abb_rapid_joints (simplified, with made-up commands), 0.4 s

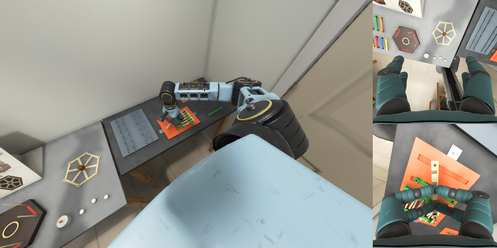R joints 36 58 -53 103 62 -84 24, 435 -293 844, 0 0 -100, 97 24 0, 0, tips 19 -8 108, 19 9 108, -19 9 109, -19 -8 108. L joints 98 40 -70 76 -90 115 -53, 533 249 1180, 0 0 -100, 0 -100 0, 112, tips 19 66 131, 19 -66 131, -19 -66 131, -19 66 131. Torso joints 744. Base. Head -47 57. Camera 102 -52 1431, 38 -40 -84, -73 -69 0
T_ROB_R: MoveAbsJ [35.7,58.2,-53.1,103.4,62.3,-84.4,23.7], v10, fine, tool0;
T_ROB_R: g_MoveTo 0.5;
T_ROB_R: Set_thumb [18.6,-8.0,108.3];
T_ROB_R: Set_index [18.6,8.7,108.4];
T_ROB_R: Set_middle [-18.6,8.6,108.6];
T_ROB_R: Set_ring [-18.6,-8.1,108.3];
T_ROB_L: MoveAbsJ [97.6,40.0,-70.1,76.0,-90.2,115.4,-53.0], v10, fine, tool0;
T_ROB_L: g_MoveTo 111.7;
T_ROB_L: Set_thumb [18.6,66.1,131.0];
T_ROB_L: Set_index [18.6,-66.1,131.0];
T_ROB_L: Set_middle [-18.6,-66.1,131.0];
T_ROB_L: Set_ring [-18.6,66.1,131.0];
Set_torso [743.5];
Set_base [0.0,0.0,0.0];
Set_head [-46.7,56.5];

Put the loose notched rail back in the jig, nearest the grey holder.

T_ROB_R: MoveAbsJ [39.6,55.2,-57.3,102.4,62.1,-84.5,-8.8], v50, fine, tool0;
T_ROB_R: g_MoveTo 0.0;
T_ROB_R: Set_thumb [18.6,-5.5,106.8];
T_ROB_R: Set_index [18.6,4.7,105.4];
T_ROB_R: Set_middle [-18.6,4.6,105.5];
T_ROB_R: Set_ring [-18.6,-4.5,105.8];
Set_head [-46.6,56.5];
